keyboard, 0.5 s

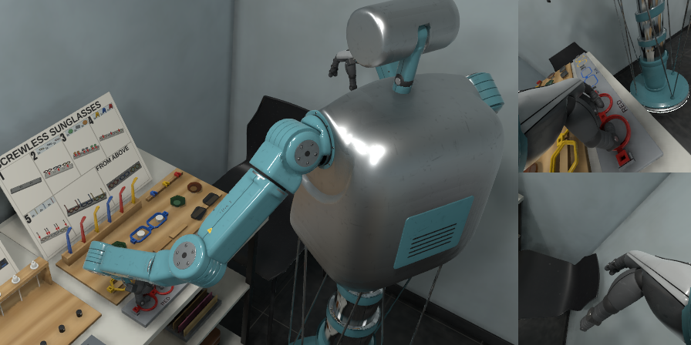R 313 956 1547, 0 100 0, -45 0 89, 96, tips 15 -12 123, 21 106 124, 4 106 125. L -181 1252 965, 18 97 -14, -59 -1 -81, 22, tips 16 -20 107, 17 -70 107, 6 -44 72. Base. Camera 1264, 4 65 76, 100 -7 0

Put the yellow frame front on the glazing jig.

L> a39 r28 w30 i3 j4 x4 thumb 1 -4 0
